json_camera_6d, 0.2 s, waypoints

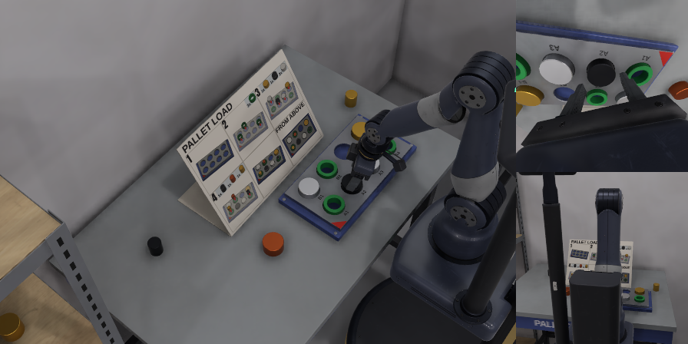R 253 9 1871, -20 51 83, -26 79 -55, 66. Base. Camera 1616, -4 -58 -81
{"arm": {"position": [0.253, 0.009, 1.871], "rotation": [0.946, 0.324, 0.029, -0.256, 0.794, -0.551], "gripper": 0.066}, "base": [0.000, 0.000, 0.000]}

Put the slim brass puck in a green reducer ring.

{"arm": {"position": [0.253, 0.000, 1.876], "rotation": [0.946, 0.324, 0.029, -0.255, 0.794, -0.552], "gripper": 0.066}, "base": [0.000, 0.000, 0.000]}
